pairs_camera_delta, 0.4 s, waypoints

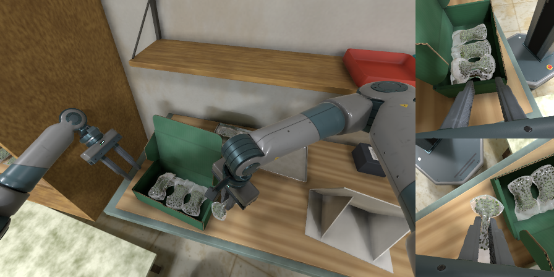R 62 203 579, -4 65 76, -59 -63 51, 15. L -280 127 689, 59 71 38, -40 67 -63, 40. Base. Head 0 46. Camera 1537, 0 -69 -72

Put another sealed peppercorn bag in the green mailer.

R: position x=-92 y=+3 z=-4 rotation rx=+3.6 ry=-9.3 rz=-16.6 grip=-1 | L: position x=+0 y=+0 z=+0 rotation rx=-0.2 ry=-0.3 rz=-0.2 | base forward=-1 left=+0 turn_left=+0.0
